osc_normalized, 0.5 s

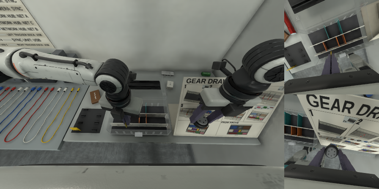R 299 -234 157, 0 0 -100, 0 -100 0, 56. L 309 67 112, 0 1 -100, -23 -97 -1, 2. Base. Head 0 52. Camera 145 0 514, 62 0 -79, 0 -100 0

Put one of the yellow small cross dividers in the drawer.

[0.000, 0.000, 0.000, 0.000, 0.000, 0.000, 0.23, -0.007, -0.262, -0.069, 0.004, 0.004, 0.323, 1.00, 0.000, 0.000, 0.000, 0.000, 0.000]
